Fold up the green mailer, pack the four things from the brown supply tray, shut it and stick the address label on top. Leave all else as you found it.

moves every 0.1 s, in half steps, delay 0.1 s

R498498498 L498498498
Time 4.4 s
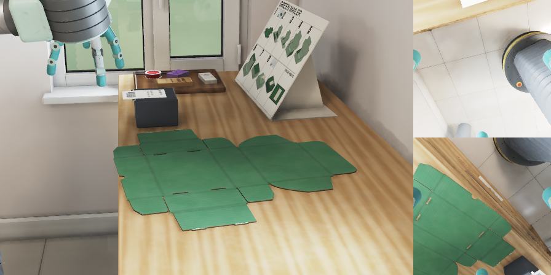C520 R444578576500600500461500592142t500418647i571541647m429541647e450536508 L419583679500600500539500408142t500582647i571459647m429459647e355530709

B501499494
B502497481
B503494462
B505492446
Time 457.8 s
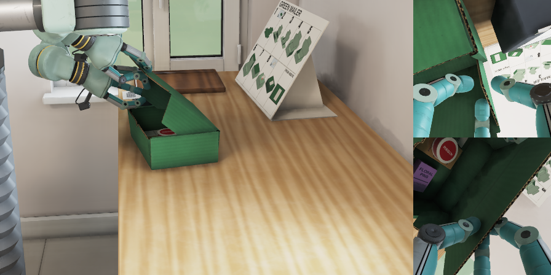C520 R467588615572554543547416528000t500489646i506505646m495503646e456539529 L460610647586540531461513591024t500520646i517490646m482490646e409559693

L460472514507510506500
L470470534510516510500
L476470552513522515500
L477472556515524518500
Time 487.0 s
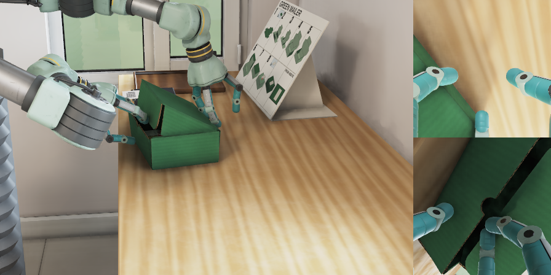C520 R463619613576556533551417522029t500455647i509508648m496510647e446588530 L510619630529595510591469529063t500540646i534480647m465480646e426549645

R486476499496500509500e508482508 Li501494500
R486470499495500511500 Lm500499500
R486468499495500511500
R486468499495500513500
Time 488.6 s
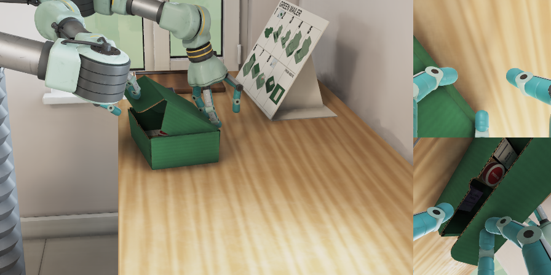C520 R459602612557578524572438531029t500455647i509508647m495510647e454568536 L510619630529595510591469529064t500540646i535480646m465480647e426549645

R498476502496500507500 Lm501500499
hold
R498492502500500502500
hold
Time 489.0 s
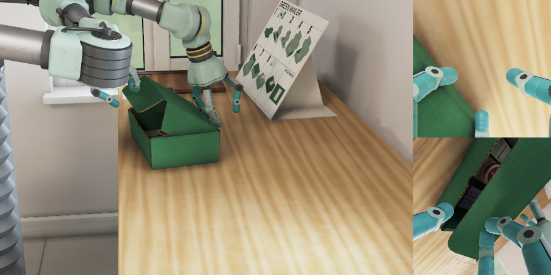C520 R458598612553582523575442532029t500455647i509508647m495510647e455563537 L510619630529595510591469529063t500540646i535480646m466480646e426549645

Lm499500501
hold
hold
hold
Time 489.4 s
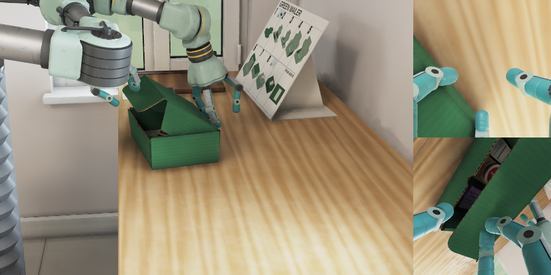C520 R458598612553582523575443532029t500455647i509508647m495510647e455562536 L510619630529595510591469529064t500540646i535480646m465480647e426549645

hold
R496500499 Lm500499500
Li499495501
hold
R498498502
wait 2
R503490505
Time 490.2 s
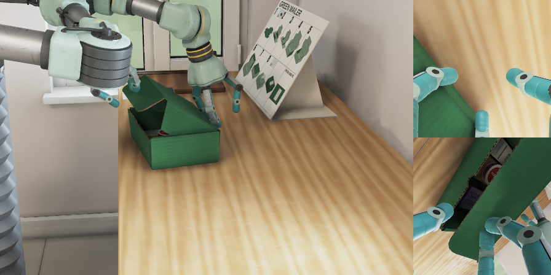C520 R458598612553582523575443532029t500455647i509508647m495510647e455563536 L510619630529595510591469529064t500540646i534480647m465480647e426549645

R511484506500500502500
R524476511e499502504 Li500496500
R532474513498500502500e499504506
R536478514498500502500
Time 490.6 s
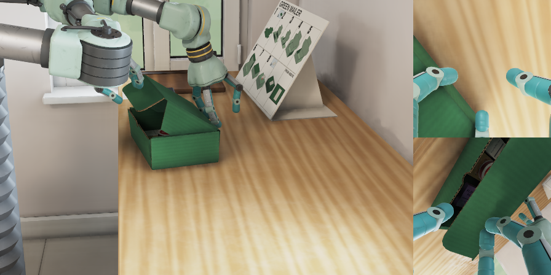C520 R461596613552582523576443532029t500455647i509508647m495510647e455562537 L510619630529595510591469529064t500540646i534480647m465480647e426549645

R535486516498500502500
R533494518500500502500
R531496519500500502500 Li500496500
R527500516 Lm500500499
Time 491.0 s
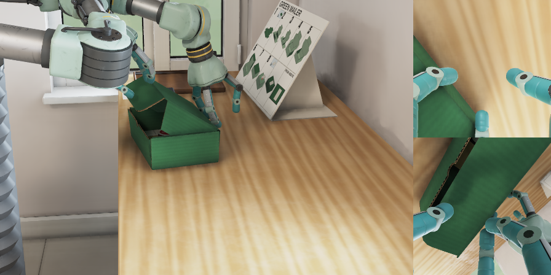C520 R467594616551583522577445533029t500455647i509508647m495510647e455563538 L510619630529595510591469529064t500540646i534480647m465480647e426549644

R524504513
R516508510501500496500
R509510506504500493500
R503512503505500489500t500501499 Li500496500m500500501
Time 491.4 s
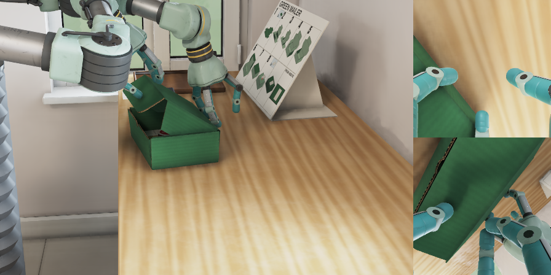C520 R471595618551583522577445533029t500454647i509508647m495510647e455565539 L510619630529595510591469529063t500540646i534480647m466480646e426549644

R502514500507500487500
R502514500507500485500t500502499e489548495
R504516501508500483500e487550493
R503514503506500483500t500502500e487548495
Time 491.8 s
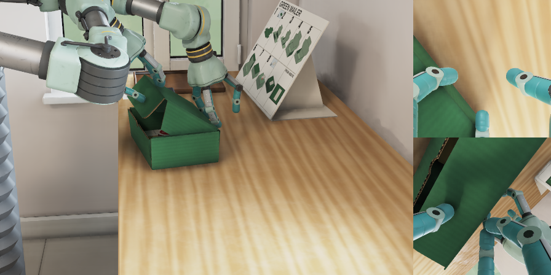C520 R472598618557579525572438531028t500456646i509508647m495510647e453570538 L510619630529595510591469529063t500540646i534480647m465480647e426549645

R503514503506500483500t500501501e487540493
R504514501506500483500t500500501
R504514501508500483500t500499502
R506512501507500485500t500498502
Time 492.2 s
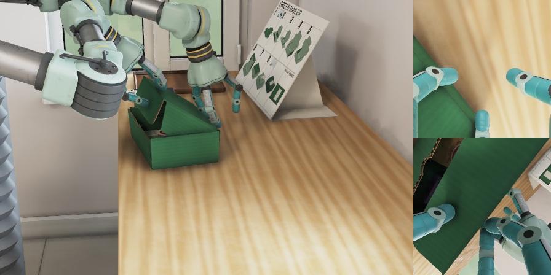C520 R473600618563572527566431529028t500456646i509508647m495510647e452576537 L510619630529595510591469529063t500540646i534480647m465480647e426549645

R506508501505500487500t500497501
hold
R502502502t500499499
Rt500501498
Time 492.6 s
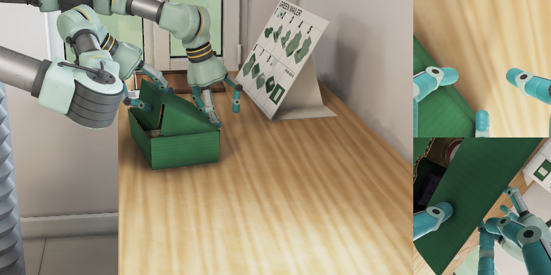C520 R474601618568568529562426527030t500453647i509508647m495510647e450580536 L510619630529595510591469529063t500540646i534480646m465480647e426549645

Li501495500m500499499
Rt500504498
Rt500505499
R498500500t500506500 Lm500499500
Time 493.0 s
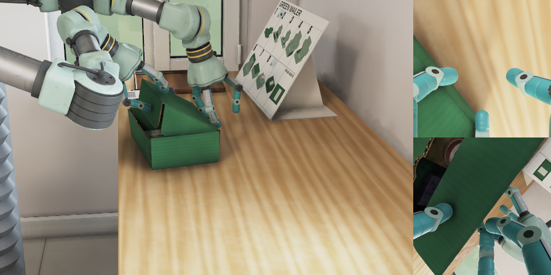C520 R474602619568567529562426527029t500455645i509508647m495510647e450581536 L510619630529595510591469529063t500540646i534480646m466480646e426549645

R498502500t500505502
R496506501t500503503
R494508501 Li501495501
R491512502t500498502
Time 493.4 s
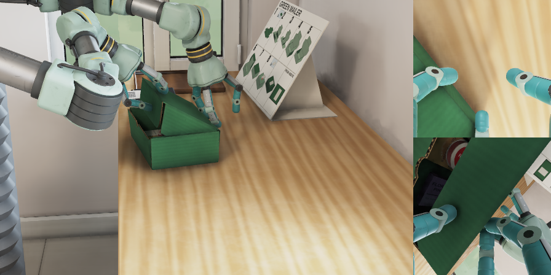C520 R474602618568567529562426527026t500459647i509508647m495510647e450581536 L510619630529595510591469529063t500540646i535480646m466480646e426549645

R489514502t500494501 Lm499499501
R491516502500500500500t500491499
R493516503500500502500
R494516501t500496497
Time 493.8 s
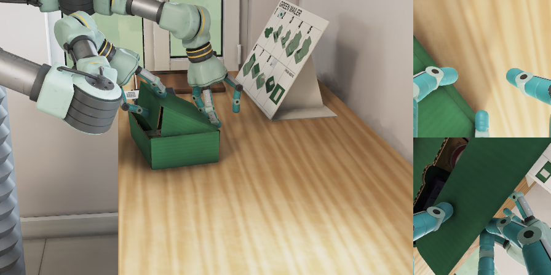C520 R473605618568567529562426527031t500452647i508508647m495510648e449583536 L510619630529595510591469529064t500540646i535480647m465480647e426549645

R494514501500500502500t500500498
R494514499500500502500t500505498
R496514499500500502500t500510500 Li500496500
R496514499
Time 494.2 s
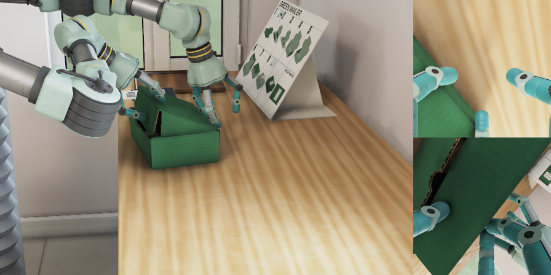C520 R472607618567569529563427527032t500451645i508510647m495510648e448584536 L510619630529595510591469529064t500540646i535480647m465480647e426549645

R498514500498500502500t500507500
R498510500t500504500i498496499 Lm500499500
Rt500502500
hold
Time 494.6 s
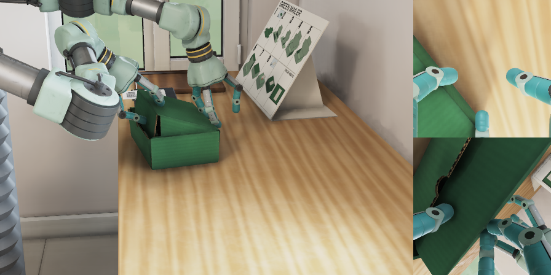C520 R471609618566569529564428528030t500455646i508511648m495510648e448585536 L510619630529595510591469529064t500540646i535480647m465480647e426549645

Ri498497499
hold
Lm501500500
hold
R500498500499500504500
R500496500496498509500
R502494500493496515500
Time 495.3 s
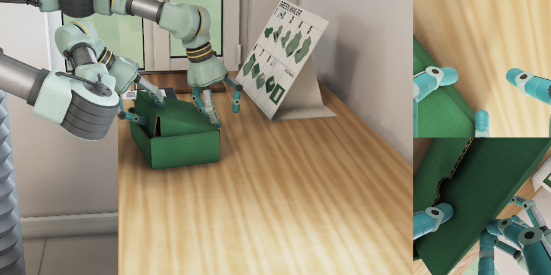C520 R471610618565570529564429528031t500455646i508511648m495510648e448586536 L510619630529595510591469529063t500540646i534480646m465480647e426549645

R503494503490496518500 Li501495501
R502494502489496522500
R500496502489496524500
R498496502489498524500
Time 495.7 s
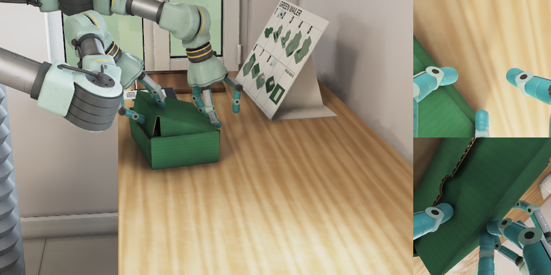C520 R472609618557578526571438533031t500455646i508511648m494510648e449582536 L510619630529595510591469529063t500540646i535480647m466480647e426549645

R496496501489498522500
R492500500491500521500t500503500 Li500495500
R488506499492500517500
R484510499t500502500
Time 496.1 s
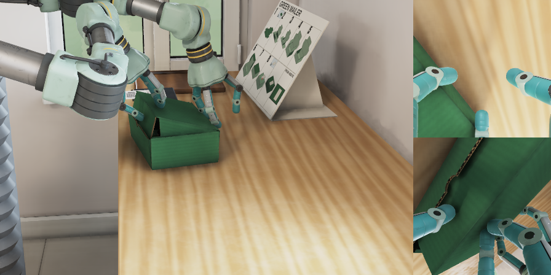C520 R471610618546586522578449537029t500458646i508511648m494510648e451577538 L510620630529595510591469529064t500540646i535479647m466480647e426549645

R484512499497500505500
R484514497 Li500497500
R486514497 Li500498500
R488518497500500498500
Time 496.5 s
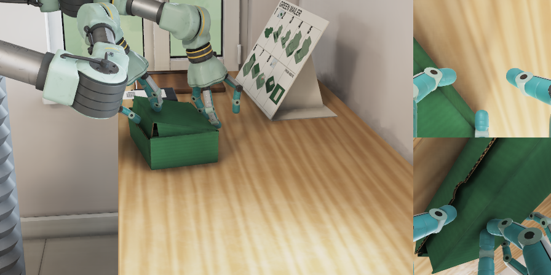C520 R469612618543588520580452537028t500459646i508511648m494510648e451576538 L510620630529595510591469529064t500540646i535478647m466480647e426549645

R490518498501500496500 Li500499500
R490518498503500495500
R490518500 Li499500500
R492518500503500495500
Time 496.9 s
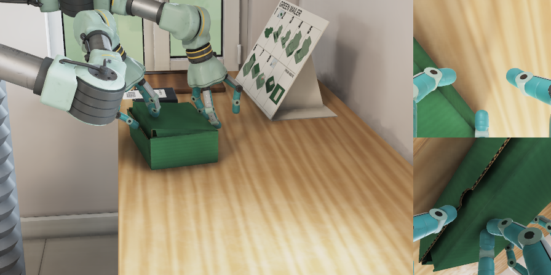C520 R468615617545587521579450537028t500459646i508511648m494511648e450579538 L510620630529595510591469529064t500540646i535478647m466480647e426549645

R494518499501500494500 Li500501500
R496516499501500494500
R496512499
R498508500
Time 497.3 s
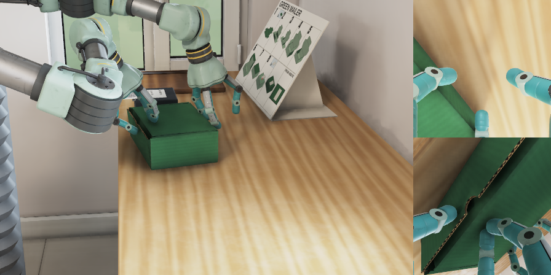C520 R467618617547585522577448536027t500459646i508510648m494510648e449583537 L510620629529595509591469529064t500540646i535479647m466480647e426549645

R498502500 Li499501500
hold
hold
Rt500506501
Rt500505502
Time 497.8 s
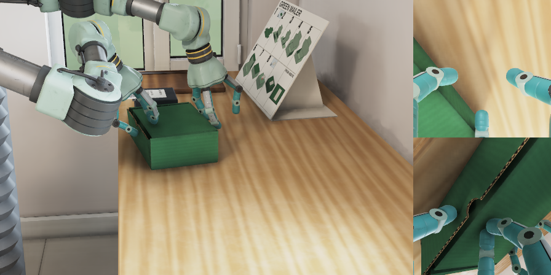C520 R467619617548585522577447536027t500459646i508510648m495510648e449584536 L510620630529595509591469529063t500540646i534480647m466480647e426549645

Rt500505502
Rt500505502
Rt500506501
Rt500508500
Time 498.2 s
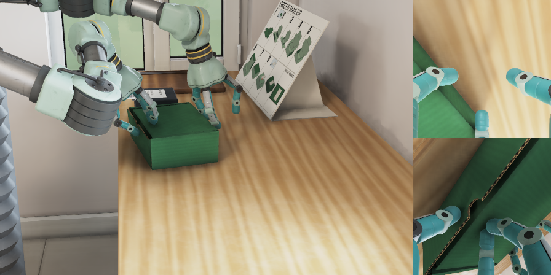C520 R467619617547585522577448536024t500464648i508510648m495510648e449584536 L510620630529595509591469529063t500540646i534480647m466480647e426549645

R500498502500500498500t500509499
Li501500500m499500500
hold
Rt500505499 Li501499500
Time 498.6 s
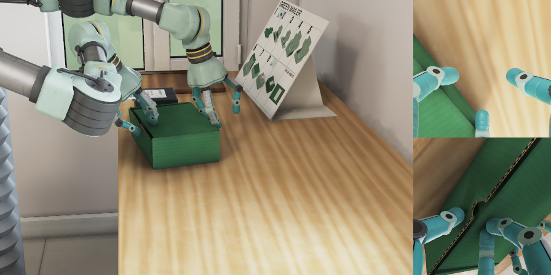C520 R467619617548585522577447536021t500468649i508510648m495510648e448584536 L510620630529595509591469529063t500540646i534481647m466481647e426549645

hold
Li500498500m499499500
hold
Li500497500m499498500
R498496500 L496496501
R494492499 L500492502
R491484496 L503482505500500498500m500498499
R489470494 L503468507501500494500i501498500m500499500
R492454490t500504499e506486499 L498452510503502488500i501500500m500501500e498454536
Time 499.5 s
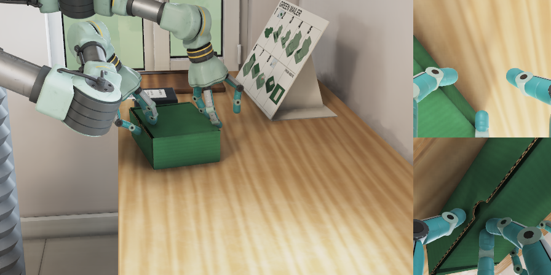C520 R467619617548585522577447536019t500471648i508509648m494510648e449584536 L510619630529595509591469529064t500540646i534479647m465479647e426550644

R496442489500498500500e516462493 L485442513502504482500i500501500e493426570
R498446489e514462493 L476448515502504482500e490424572
R499462494t500501500 L477466511
L487484505
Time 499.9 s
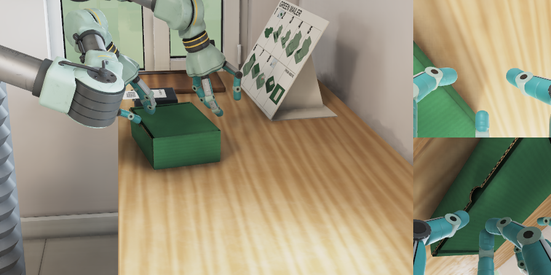C520 R466611615548585523576447537016t500474647i508509648m495510648e451578535 L510611631537592510588461527064t500540646i535479647m465480647e425539653

hold
hold
R498496500
R498496500500498500500 L493494503500502498500t500498500i497502500m503501500
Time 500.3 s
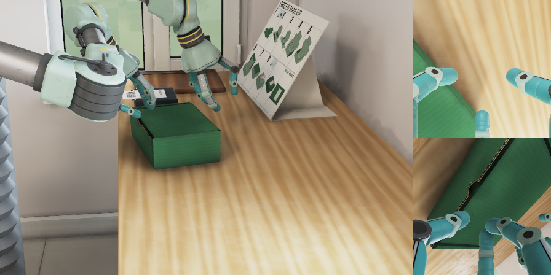C520 R466609614548585523577447537016t500475648i508509648m495510648e451576535 L509610632539592510587460527064t500540646i534479647m465480647e424536656

R505492495498492500500 L476484515502502492500t500489500i490506500m510506500
R513488488498484502500 L454474531503504486500i490507500m510506500
R524484485496476501500 L432466547502504480500t500490500i491506500m509505500e464438600
R529484480495468503500 L418464558504506474500t500495498i492505497m508504497e452438614
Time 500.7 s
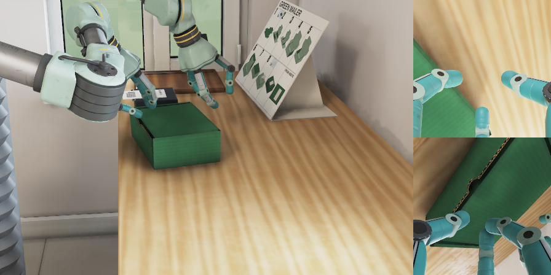C520 R467608614547585524575448540016t500475648i508509648m495510648e451576533 L506608634542590511586456526047t500531646i527484647m472484647e423532661

R535486479495464503500 L410462564504508472500t500499501i498501500m502501500
R540486476495462503500 L406460563504508472500t500495498i492504497m508504497e435460617
R541488474495460503500 L405458561502508472500t500486495i483510492m517510492e431484620
R542490475495460503500 L406458563502508472500t500499500i499501500m501500500e427500619
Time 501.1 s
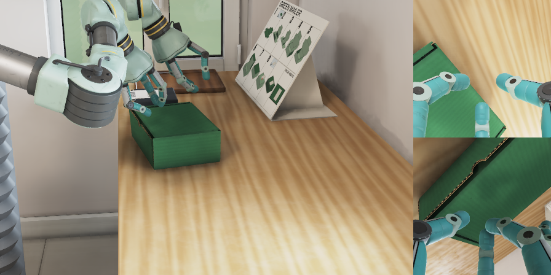C520 R473606610540587530567450555016t500475648i508509648m495510648e450577526 L493602644556582511579443521034t500526646i521488646m478488645e414521680

R542490475495460503500 L408460566505508470500i507496503m494496503e422506614
R542492475495460503500 L405468569505508470500t500508504
R543492473493460503500 L400486564505508468500
R541490474493460503500 L397506559505508468500
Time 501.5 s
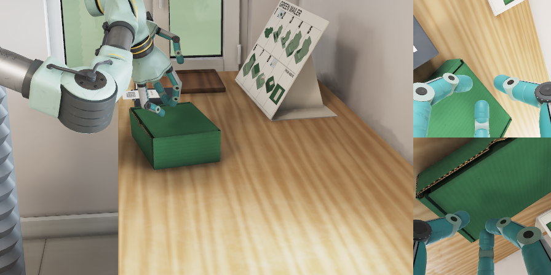C520 R480605606530588536554453570016t500475648i508509648m495510648e449577520 L478595655570571509569430516032t500525646i520489646m480488646e400521700

R541486474493458503500 L397526551505508466500
R539488474495458503500 L399538547505508466500e414610585
R539488472495460503500 L402542546505508466500e400628582
R539490474495460503500 L401542548506508464500
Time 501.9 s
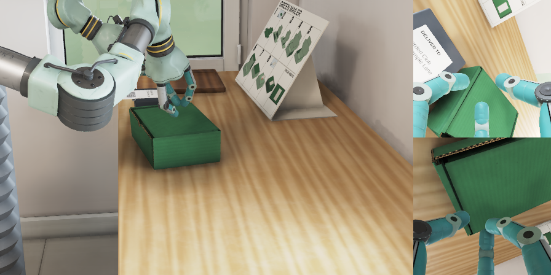C520 R487604602519590538536457583016t500475648i508509648m495510648e450575519 L462598664582557508556418511035t500526647i522487646m478487646e386532716

R541486474495460503500 L401540550506508464500e369618565
R541488474493460503500 L399540549506508464500e360604551
R541488474495464503500 L409544543506508464500e365594538
R533490479495470503500 L427548533505508466500e393580519
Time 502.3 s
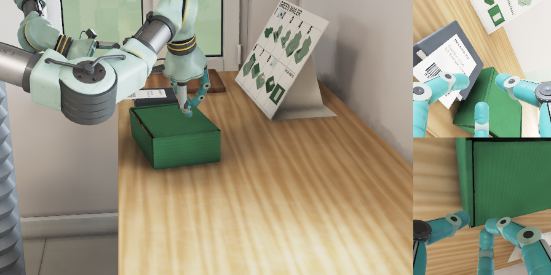C520 R494603598508592539517460590016t500475648i508509648m495510648e451572520 L446605673592539505539408507035t500526647i522487646m478487646e365553728

R524494485496478501500 L451556520505508468500
L474564509505508470500
R505496495 L488562499504508472500
R500496498500498500500 L495552495505506477500
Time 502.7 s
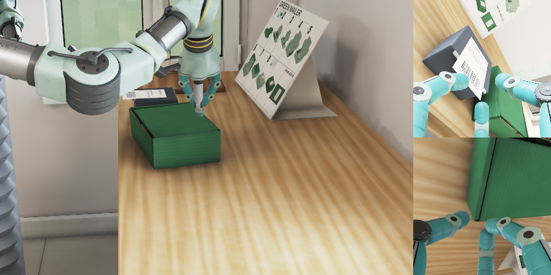C520 R498602595502593537504463593016t500475648i508509648m495510648e452569523 L436613677598522502522402503035t500526647i522487646m478487646e351565730

L497534493503504484500
L497516495
L498504498501502496500
hold
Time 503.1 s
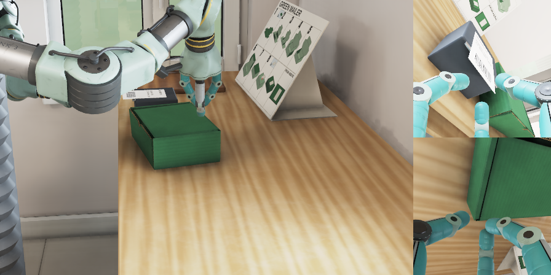C520 R499601595501593537503463593016t500475648i508509648m495510648e453569524 L436621677599511500511401500035t500526647i522487646m478487646e352573728

L498498498
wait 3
R497498497 L500498498
R499498496 L501498496
hold
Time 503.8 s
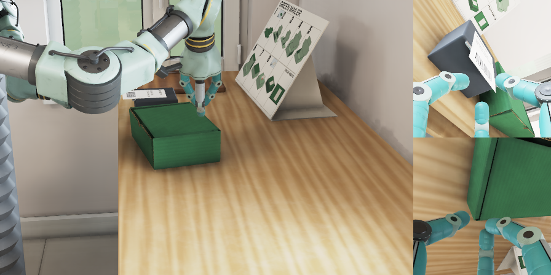C520 R499601595501593537503463593016t500475648i508509648m495510648e453569524 L436621677599510499510401500035t500526647i522487646m478487646e352573728

R499498496
hold
L498496498
hold
hold
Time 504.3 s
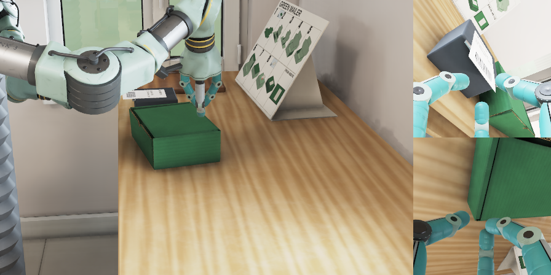C520 R499602595501593537503463593016t500475648i508509648m495510648e453569523 L436621676599511499511401500035t500526647i522487646m478487646e352573727

L502496498
L508496500
L515496499
L518494500500500498500
L522494501
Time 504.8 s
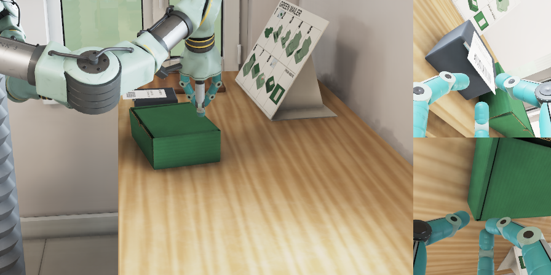C520 R499602595501593537503463593016t500475648i508509648m495510648e453569523 L438621677599510499510401500035t500526647i522487646m478487646e353573727

L522494501
L525496499500500498500
L523498499
L523500497e526500493
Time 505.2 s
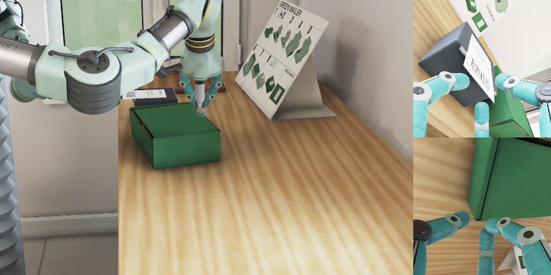C520 R499602595501593537503463593016t500475648i508509648m495510648e453569523 L442620677600509499509400500035t500526647i522487646m478487646e355573727

L523500499e526498493
L519498498
L515498499
L509498498
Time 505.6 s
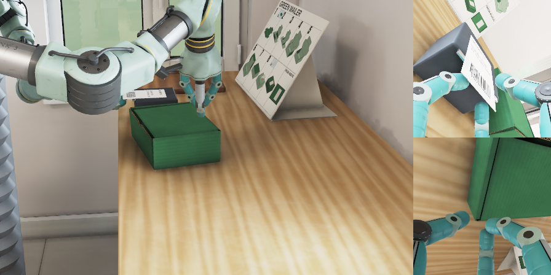C520 R499602595501593537503463593016t500475648i508509648m495510648e453569523 L446621677600509499509400500035t500526647i522487646m478487646e359573726

hold
hold
hold
L500498498t500497500i498501501m501501501
L502500498t500494500i496502501m503502501
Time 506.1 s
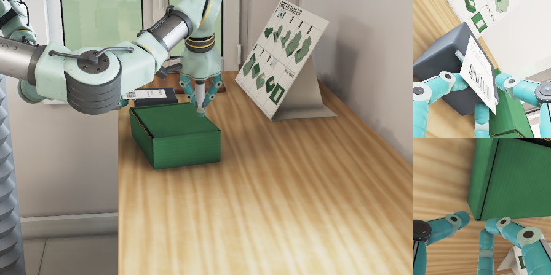C520 R499602595501593537503463593016t500475648i508509648m495510648e453569523 L447621677600509499509400500035t500526647i522487646m478487646e360573726

L502500500i496502500m504503500
L502500500t500494500i495503500m505503500
Lt500495500i495503500m505503500
Lt500495500i495503500m505503500
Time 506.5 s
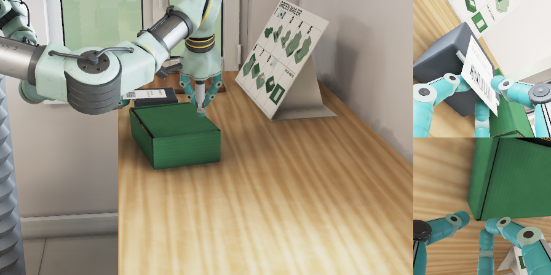C520 R499602595501593537503463593016t500475648i508509648m495510648e453569523 L447621677600509499509400500024t500519647i518490647m482490647e360573725

L498498500t500495500i495503500m505503500
Lt500495500i495503500m505503500
Lt500495500i495503500m505503500
Lt500494500i494503500m505503500
